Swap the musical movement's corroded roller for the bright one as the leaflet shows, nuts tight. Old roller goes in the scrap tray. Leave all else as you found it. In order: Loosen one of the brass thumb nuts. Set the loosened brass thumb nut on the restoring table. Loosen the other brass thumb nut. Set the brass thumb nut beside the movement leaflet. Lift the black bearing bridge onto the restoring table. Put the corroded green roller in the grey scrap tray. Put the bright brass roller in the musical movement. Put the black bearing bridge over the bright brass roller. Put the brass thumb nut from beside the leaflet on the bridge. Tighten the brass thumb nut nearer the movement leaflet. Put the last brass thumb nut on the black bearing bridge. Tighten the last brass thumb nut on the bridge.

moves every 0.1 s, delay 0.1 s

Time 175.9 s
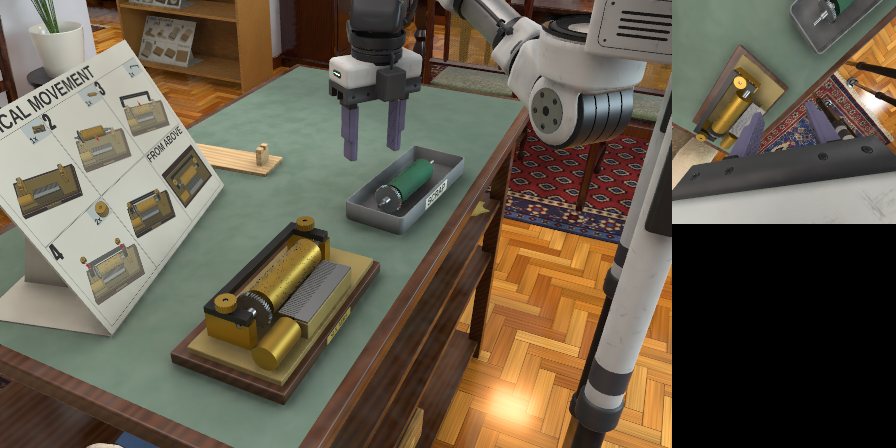C531 R518592441499600500584501554057e547546525

R512500502500493499500e508497503
hold
hold
R500501500
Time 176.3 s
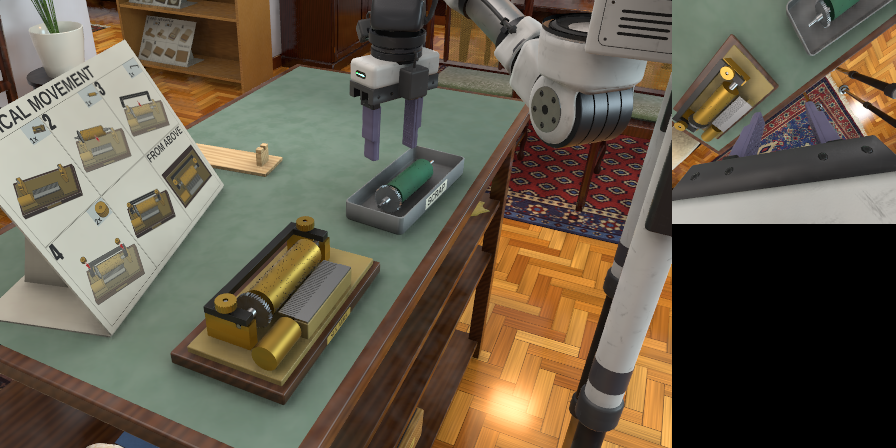C531 R522592442500600500579500561057e550547527

hold
hold
hold
hold
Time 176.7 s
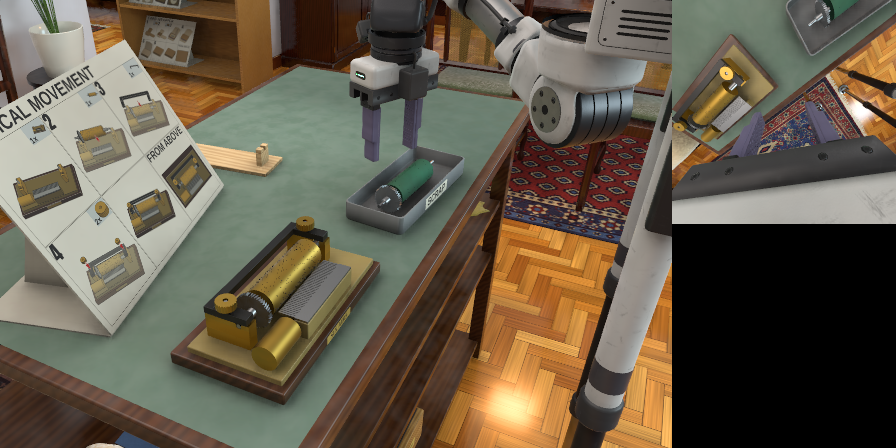C531 R522592442500600500579500561057e550547527

hold
hold
hold
hold
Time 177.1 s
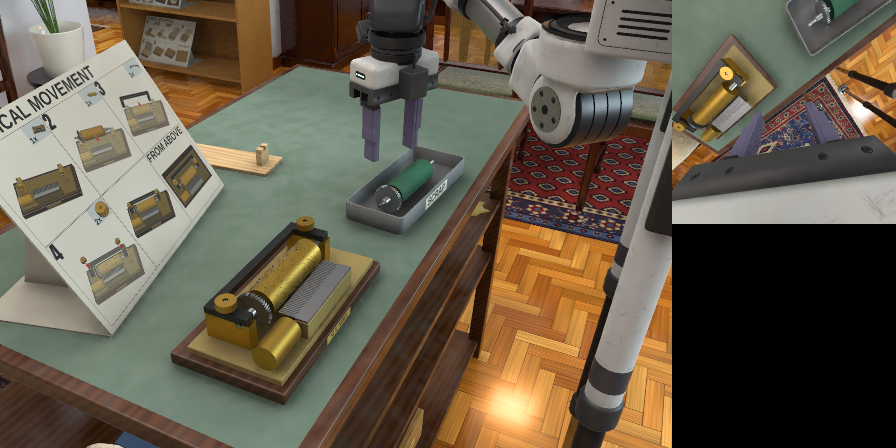C531 R522592442500600500579500561057e550547527

done
